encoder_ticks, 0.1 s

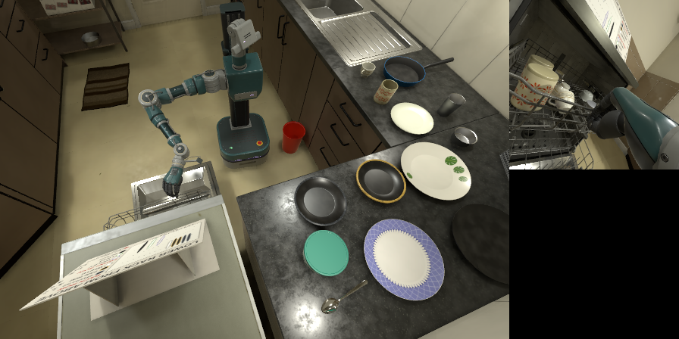R joints 95 78 -110 105 3 -48 98, 626 -435 646, 57 -23 -78, 73 -30 62, 0, tips 14 40 124, 21 48 125, 4 49 124, -12 51 122, -28 53 110. Torso joints 322. Base. Camera 1141 -154 1729, -47 11 -88, 20 98 1
3124,2937,793,3245,2077,1503,3161,0,14,40,124,21,48,125,4,49,124,-12,51,122,-28,53,110,322,0,0,2048

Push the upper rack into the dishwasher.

3095,2838,816,3129,2061,1529,3189,0,21,81,100,19,28,114,5,39,119,-12,51,122,-28,54,110,322,0,0,2048
